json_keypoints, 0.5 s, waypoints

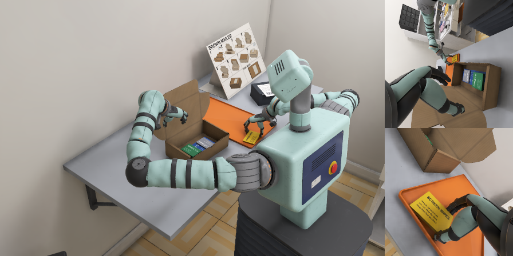R 423 -266 16, 1 0 -100, 94 34 1, 51, tips 12 5 105, 18 68 105, 3 69 105. L 514 133 216, 40 -20 -89, 39 92 -3, 57, tips 13 -4 104, 18 -74 105, 4 -74 105. Base. Camera -446 940 1098, 59 -56 -59, -68 -73 0
{"right": {"points": [421.4, -266.8, 135.9, 389.6, -278.4, 15.5, 456.3, -254.4, 16.4], "thumb": [12.3, 5.0, 104.5], "index": [17.5, 68.2, 105.2], "middle": [3.3, 68.8, 105.1]}, "left": {"points": [465.7, 156.8, 323.0, 529.0, 169.0, 214.6, 498.8, 97.7, 216.7], "thumb": [12.5, -3.9, 104.4], "index": [17.6, -74.2, 105.3], "middle": [3.7, -73.8, 105.1]}, "base": [0.0, 0.0, 0.000]}

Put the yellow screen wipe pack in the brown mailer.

{"right": {"points": [432.3, -258.5, 191.2, 408.9, -265.5, 70.5, 460.9, -248.4, 71.9], "thumb": [13.2, 26.0, 102.5], "index": [17.5, 57.3, 104.2], "middle": [3.3, 62.8, 104.1]}, "left": {"points": [466.1, 156.3, 323.2, 529.2, 168.4, 214.7, 499.0, 97.3, 216.8], "thumb": [12.7, -3.9, 104.3], "index": [17.6, -73.8, 105.2], "middle": [3.6, -74.2, 105.0]}}
